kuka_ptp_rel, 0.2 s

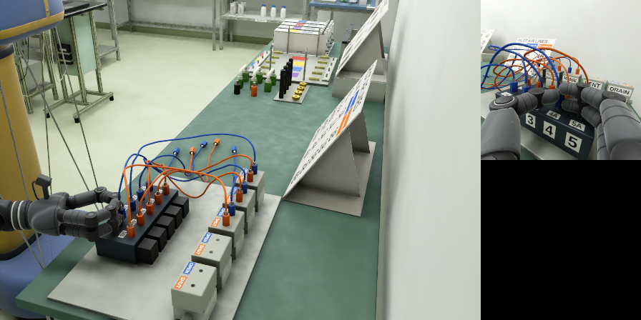R joints 54 73 -115 86 60 10 169, 760 -589 89, 92 38 1, 38 -92 5, 1, tips 0 -14 160, 15 6 159, -15 12 162. Torso joints 843. Camera 1176 -1232 622, -22 84 -49, 97 26 2

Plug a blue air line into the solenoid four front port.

PTP_REL {A1 -0.38, A2 -0.20, A3 0.06, A4 -0.41, A5 0.32, A6 0.08, A7 0.17}
GRIP(0.0)
